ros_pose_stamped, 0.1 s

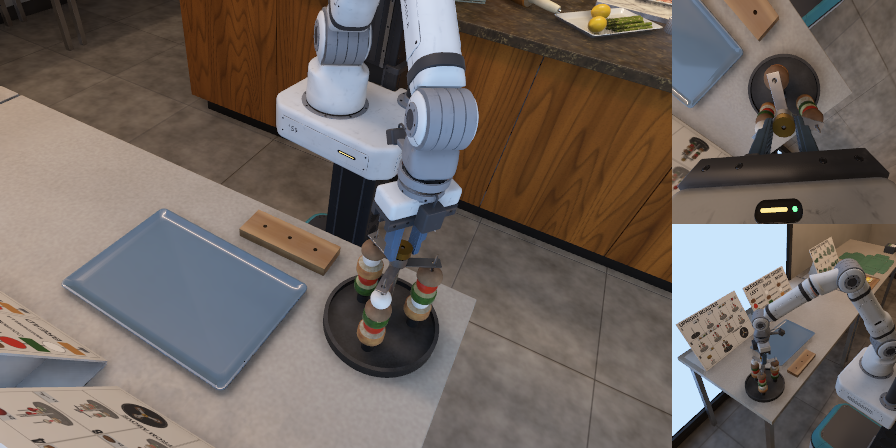R 456 390 206, 0 0 -100, -86 51 0, 30. Base. Camera 931 534 708, -63 -35 -70, -57 82 10
pose: {position: {x: 0.4562, y: 0.3896, z: 0.2060}, orientation: {x: -0.497, y: 0.868, z: 0.000, w: 0.002}}
gripper: {position: 0.0304}
base: {forward: 0.0000, left: 0.0000, turn_left: 0.000}

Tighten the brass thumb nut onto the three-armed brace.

pose: {position: {x: 0.4549, y: 0.3897, z: 0.2048}, orientation: {x: -0.501, y: 0.865, z: 0.000, w: 0.002}}
gripper: {position: 0.0454}
base: {forward: 0.0002, left: 0.0000, turn_left: 0.000}
